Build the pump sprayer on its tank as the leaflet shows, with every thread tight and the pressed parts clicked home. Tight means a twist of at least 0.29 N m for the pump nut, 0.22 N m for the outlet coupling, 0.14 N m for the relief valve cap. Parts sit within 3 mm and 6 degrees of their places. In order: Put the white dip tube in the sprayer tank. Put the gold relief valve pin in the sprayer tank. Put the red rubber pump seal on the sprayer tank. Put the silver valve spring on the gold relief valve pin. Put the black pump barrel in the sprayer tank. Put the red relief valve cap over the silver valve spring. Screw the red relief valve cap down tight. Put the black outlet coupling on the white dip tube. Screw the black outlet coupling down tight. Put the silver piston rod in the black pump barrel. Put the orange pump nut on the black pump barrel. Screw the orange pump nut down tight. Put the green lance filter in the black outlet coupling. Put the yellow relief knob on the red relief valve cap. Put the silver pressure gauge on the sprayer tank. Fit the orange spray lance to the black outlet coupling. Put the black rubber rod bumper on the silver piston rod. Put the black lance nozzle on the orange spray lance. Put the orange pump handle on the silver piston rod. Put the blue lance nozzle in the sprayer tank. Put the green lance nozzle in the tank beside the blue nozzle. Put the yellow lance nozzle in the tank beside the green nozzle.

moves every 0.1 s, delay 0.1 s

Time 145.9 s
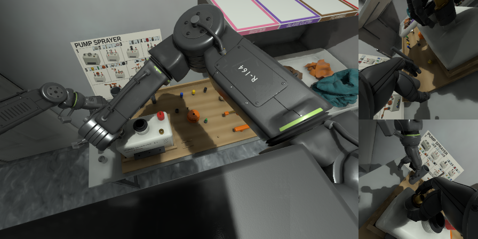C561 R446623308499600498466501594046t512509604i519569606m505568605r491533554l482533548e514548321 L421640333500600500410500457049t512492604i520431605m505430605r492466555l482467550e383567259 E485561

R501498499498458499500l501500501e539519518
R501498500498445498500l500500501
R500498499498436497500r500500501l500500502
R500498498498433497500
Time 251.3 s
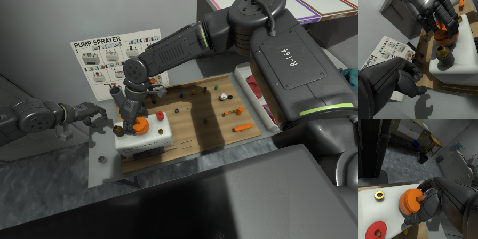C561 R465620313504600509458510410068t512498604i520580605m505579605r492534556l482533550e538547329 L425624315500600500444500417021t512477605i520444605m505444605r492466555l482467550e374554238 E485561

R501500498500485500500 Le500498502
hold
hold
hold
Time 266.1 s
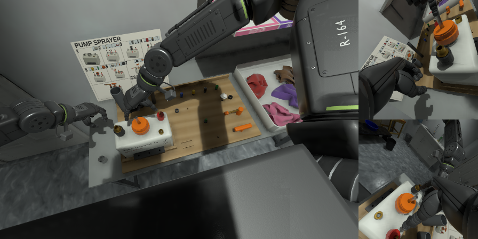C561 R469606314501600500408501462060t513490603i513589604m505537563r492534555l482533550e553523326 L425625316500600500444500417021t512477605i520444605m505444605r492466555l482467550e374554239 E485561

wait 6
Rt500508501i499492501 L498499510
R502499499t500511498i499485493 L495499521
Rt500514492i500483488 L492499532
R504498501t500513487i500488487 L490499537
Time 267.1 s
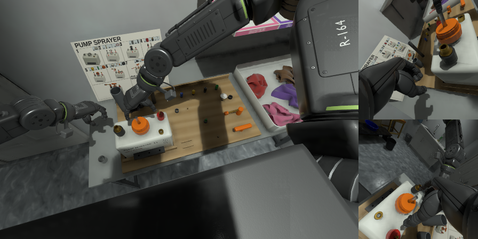C561 R469606314501600500408501462045t513499603i512576602m505537562r492534555l482533550e553523326 L424625320500600500443500418021t512477605i520444605m505444605r492466555l482467550e375554243 E485561

R517494506t500510489i501490493 L491499534
R534490512500499500500t501511493i501490498 L493499526
R552495518t501510497i502489500e555511496 L497498515
R563505522500498500500t501506499i501495500e562521494
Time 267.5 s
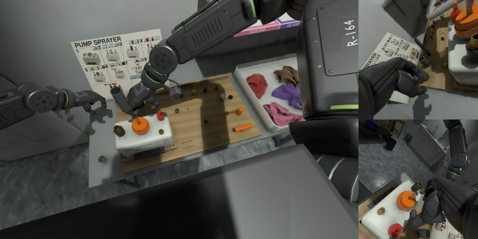C561 R476604317501600500408501461024t513513591i514563592m505537562r492534555l482533550e565524325 L421625331500600499443500418021t512477605i520444605m505444605r492466555l482467550e378554250 E485561

R567518524500498500500i500496500e565533491
R567526525e560539488
R565535524e553543485
R563540522500499499500t500503500e547542482
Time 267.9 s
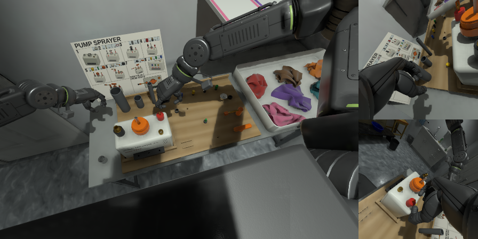C561 R498610326500600500408500460017t514517590i514557592m505537562r492534555l482533550e586536321 L420625332500600500443500418021t512477605i520444605m505444605r492466555l482467550e377555251 E485561

R559546520500498499500t500504500e537539483
R556549518t500504500e527534485
R552554516t500503499i501496499e518530488
R549558514500499499500t500501500i500499500e511532491
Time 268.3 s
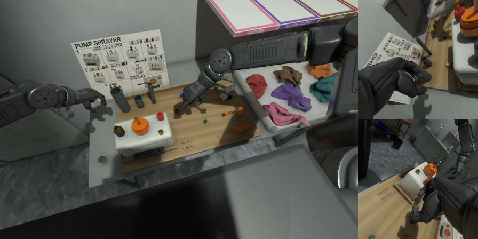C561 R518627333500600500409500458013t514521591i514557592m505537562r492534555l482533550e597549315 L420625332500600500444500417021t512477605i520444605m505444605r492466555l482467550e377555251 E485561

R543562513t500503499i500496499e504533495
R536564511t500500501i499502500e497533499
R525559507501499500500i500502500e490533503
R514548504e488528504
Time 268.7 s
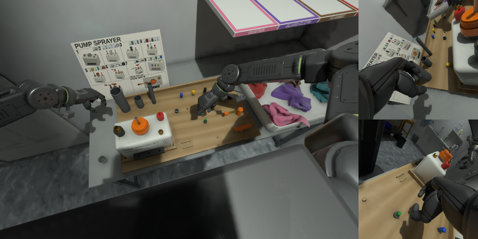C561 R533648338501600499410500457010t514523590i515555591m505537562r492534555l482533550e597561314 L420625332500600500444500417021t512477605i520444605m505444605r492466555l482467550e377555251 E485561

R505529501t500499500
hold
R500502499
hold
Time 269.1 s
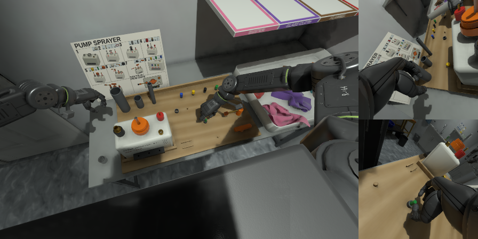C561 R535658339500600500410500457012t514522591i514557591m505537562r492534555l482533550e596565314 L420625332500600500444500417021t512477605i520444605m505444605r492466555l482467550e377555250 E485561

hold
R498504500
R495510500501500500500
R495514500
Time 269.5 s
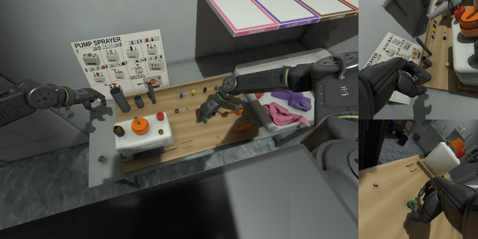C561 R535660339500600500410500457012t514522591i515557591m505537562r492534555l482533550e595566315 L420625332500600500444500417021t512477605i520444605m505444605r492466555l482467550e377555251 E485561

R497513499
R500509499
hold
hold
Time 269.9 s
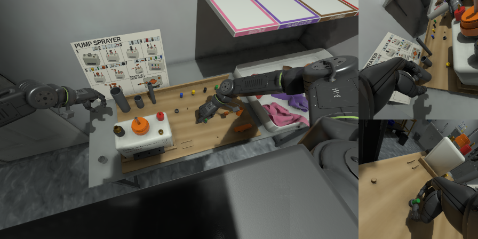C561 R534664339500600500410501457012t514522591i515557591m505537562r492534555l482533550e593569315 L420625332500600500444500417021t512477605i520444605m505444605r492466555l482467550e377555250 E485561

hold
hold
hold
R499499499
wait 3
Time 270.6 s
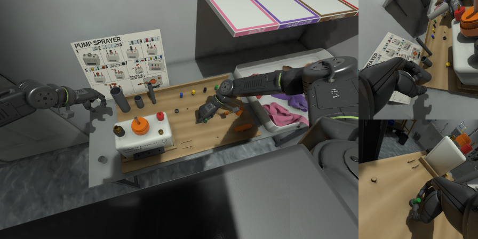C561 R534664339500600501410501457012t514522591i515557591m505537562r492534555l482533550e593569315 L420625332500600500444500417021t512477605i520444605m505444605r492466555l482467550e377555251 E485561

Rt500503500i500498500
Rt500505500i500495501
hold
Ri501495500
Ri501494500
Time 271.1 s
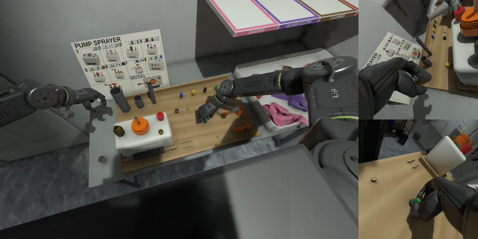C561 R534664339500600501410501457005t514526591i515552592m505537562r492534555l482533550e593569315 L420625332500600500444500417021t512477605i520444605m505444605r492466555l482467550e377555251 E485561

Rt501501500i501494500
Rt500502500i500495500
Rt500503500i500494499
Rt500500499i500498499
